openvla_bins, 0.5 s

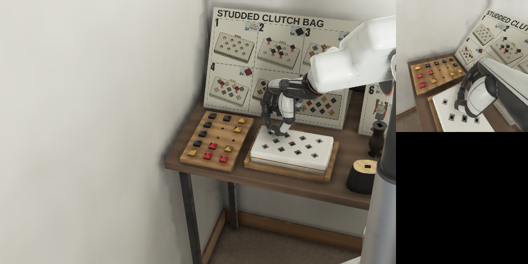R 196 -9 1486, -23 82 52, -32 -57 76, 4, tips 25 48 155, 25 83 157, 9 64 89, -15 61 79, -31 59 72. Camera 1026, -9 -76 -65

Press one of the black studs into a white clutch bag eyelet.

128 132 131 127 125 126 0 128 128 128 128 128 128 128 128 128 128 128 128 128 128 128
